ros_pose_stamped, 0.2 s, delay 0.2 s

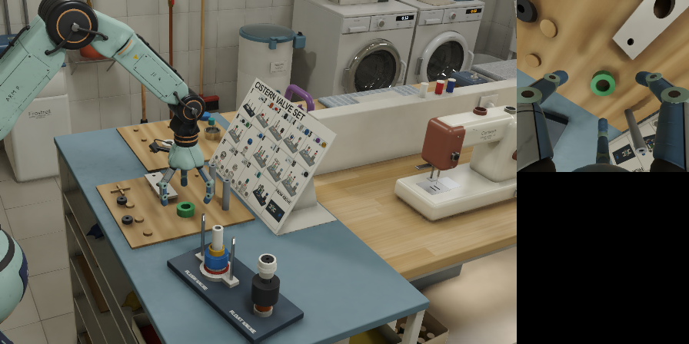R 500 42 69, 0 0 -100, 96 27 0, 106, tips 0 -64 147, 53 30 147, -51 29 147. Base. Camera 50 -1270 902, 39 78 -48, 91 -41 6
pose: {position: {x: 0.4998, y: 0.0425, z: 0.0692}, orientation: {x: 0.605, y: 0.796, z: 0.001, w: 0.002}}
gripper: {position: 0.1063}
thumb: {thumb_x: 0.0000, thumb_y: -0.0640, thumb_z: 0.1468}
index: {index_x: 0.0527, index_y: 0.0304, index_z: 0.1470}
middle: {middle_x: -0.0507, middle_y: 0.0294, middle_z: 0.1465}
base: {forward: 0.0000, left: 0.0000, turn_left: 0.000}

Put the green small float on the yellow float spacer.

pose: {position: {x: 0.4997, y: 0.0418, z: 0.0508}, orientation: {x: 0.605, y: 0.796, z: 0.001, w: 0.002}}
gripper: {position: 0.0752}
thumb: {thumb_x: 0.0000, thumb_y: -0.0514, thumb_z: 0.1467}
index: {index_x: 0.0365, index_y: 0.0211, index_z: 0.1469}
middle: {middle_x: -0.0342, middle_y: 0.0198, middle_z: 0.1465}
base: {forward: 0.0000, left: 0.0002, turn_left: 0.000}
